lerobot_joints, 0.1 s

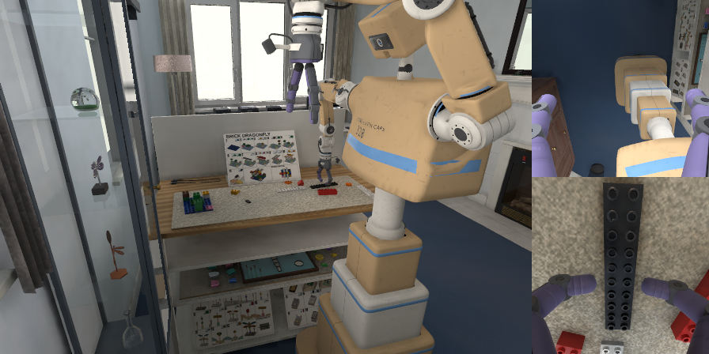R joints 28 97 -130 94 12 3 -10, -44 -610 23, 0 0 -100, -10 99 0, 40, tips 0 -30 131, 0 27 130. L joints 154 -4 -144 65 -82 76 -138, 397 182 545, 4 0 -100, 0 -100 0, 126, tips 0 75 146, 0 -74 147. Torso joints 584. Base. Camera 623 795 641, -22 -91 -35, -97 24 -1
{"right_j1.pos": 28.0, "right_j2.pos": 97.5, "right_j3.pos": -129.6, "right_j4.pos": 94.2, "right_j5.pos": 11.8, "right_j6.pos": 2.5, "right_j7.pos": -10.2, "right_grip.pos": 32, "right_thumb_x.pos": 0.0, "right_thumb_y.pos": -30.0, "right_thumb_z.pos": 130.7, "right_index_x.pos": 0.0, "right_index_y.pos": 26.6, "right_index_z.pos": 129.6, "left_j1.pos": 153.8, "left_j2.pos": -4.4, "left_j3.pos": -143.9, "left_j4.pos": 65.3, "left_j5.pos": -82.3, "left_j6.pos": 76.5, "left_j7.pos": -138.1, "left_grip.pos": 100, "left_thumb_x.pos": 0.0, "left_thumb_y.pos": 74.5, "left_thumb_z.pos": 146.0, "left_index_x.pos": 0.0, "left_index_y.pos": -74.1, "left_index_z.pos": 146.5, "t1.pos": 583.7, "forward.pos": 0.0, "left.pos": 0.0, "turn_left.pos": 0.0}

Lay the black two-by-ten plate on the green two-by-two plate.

{"right_j1.pos": 27.5, "right_j2.pos": 94.3, "right_j3.pos": -131.2, "right_j4.pos": 91.7, "right_j5.pos": 14.0, "right_j6.pos": 2.0, "right_j7.pos": -8.2, "right_grip.pos": 34, "right_thumb_x.pos": 0.0, "right_thumb_y.pos": -30.2, "right_thumb_z.pos": 130.0, "right_index_x.pos": 0.0, "right_index_y.pos": 29.8, "right_index_z.pos": 130.5, "left_j1.pos": 153.8, "left_j2.pos": -4.3, "left_j3.pos": -143.9, "left_j4.pos": 65.4, "left_j5.pos": -82.3, "left_j6.pos": 76.4, "left_j7.pos": -138.1, "left_grip.pos": 100, "left_thumb_x.pos": 0.0, "left_thumb_y.pos": 74.5, "left_thumb_z.pos": 146.0, "left_index_x.pos": 0.0, "left_index_y.pos": -74.1, "left_index_z.pos": 146.5, "t1.pos": 583.8, "forward.pos": 0.0, "left.pos": 0.0, "turn_left.pos": 0.0}
